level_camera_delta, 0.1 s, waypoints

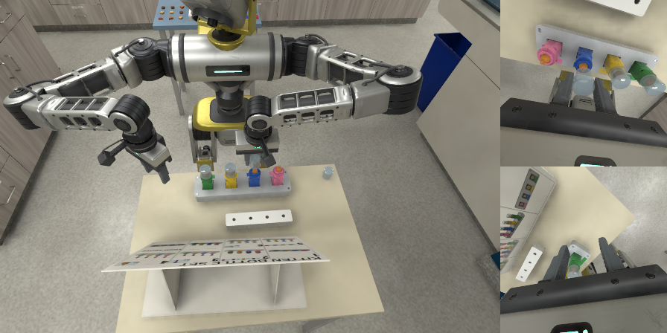R -234 587 406, 0 100 0, -82 0 57, 50. L 27 622 478, -1 99 12, -100 0 -9, 33. Base. Camera 1614, 2 81 59, 100 -2 0

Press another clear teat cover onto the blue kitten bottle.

R500500500500500500500 L501500500500501500492 B500500500
